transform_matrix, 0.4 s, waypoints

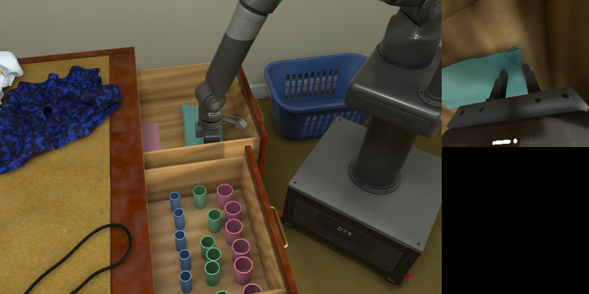R 437 460 23, 2 -1 -100, -64 77 -2, 36. Camera -87 1171 977, 39 -57 -73, -83 -56 0
matrix: -0.765 -0.644 0.022 0.437 -0.644 0.765 -0.009 0.460 -0.011 -0.021 -1.000 0.023; gripper: 0.036

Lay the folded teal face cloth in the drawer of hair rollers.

matrix: -0.765 -0.644 0.024 0.437 -0.644 0.765 -0.008 0.460 -0.013 -0.021 -1.000 0.020
